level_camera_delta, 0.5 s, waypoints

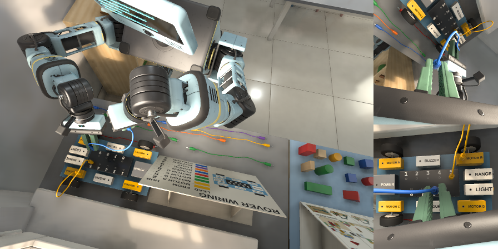R -297 670 196, -2 86 -51, -100 0 3, 12. L -135 487 203, -41 91 7, -83 -33 -46, 12. Base. Camera 1565, 4 92 39, 100 -5 0

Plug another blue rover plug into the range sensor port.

R415529480498510501488 L433565485470524490488 B500500500
